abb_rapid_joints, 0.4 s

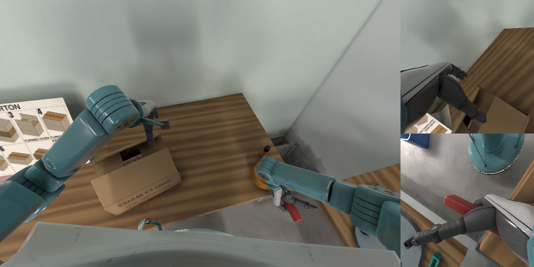R joints 38 30 -83 68 39 -94 -41, 286 -369 808, -15 -95 -27, -27 30 -91, 96, tips 74 -26 101, 21 87 125, 5 86 125. L joints 31 32 -38 133 17 -108 56, 412 178 1081, 1 -1 -100, -99 -14 0, 96, tips 15 12 123, 21 -104 125, 4 -106 126. Torso joints 448. Base. Head 4 54. Camera 102 5 1496, 59 4 -81, 7 -100 0
T_ROB_R: MoveAbsJ [37.5,29.7,-82.5,68.1,39.3,-94.2,-40.8], vmax, fine, tool0;
T_ROB_R: g_MoveTo 96.0;
T_ROB_R: Set_thumb [74.5,-25.9,100.8];
T_ROB_R: Set_index [21.0,86.9,125.1];
T_ROB_R: Set_middle [4.5,86.3,125.4];
T_ROB_L: MoveAbsJ [31.5,31.6,-37.8,132.6,16.5,-108.4,55.6], vmax, fine, tool0;
T_ROB_L: g_MoveTo 96.0;
T_ROB_L: Set_thumb [15.3,11.9,123.1];
T_ROB_L: Set_index [21.2,-103.9,124.9];
T_ROB_L: Set_middle [3.8,-106.4,125.7];
Set_torso [448.4];
Set_base [0.0,0.0,0.0];
Set_head [4.0,54.0];

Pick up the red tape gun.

T_ROB_R: g_MoveTo 77.8;
T_ROB_R: Set_thumb [74.0,-26.0,100.4];
T_ROB_R: Set_index [23.2,63.3,122.4];
T_ROB_R: Set_middle [4.3,63.7,120.7];
T_ROB_L: Set_thumb [15.2,11.9,123.4];
T_ROB_L: Set_index [21.3,-105.9,124.7];
T_ROB_L: Set_middle [3.8,-106.6,125.7];
Set_head [3.9,54.0];
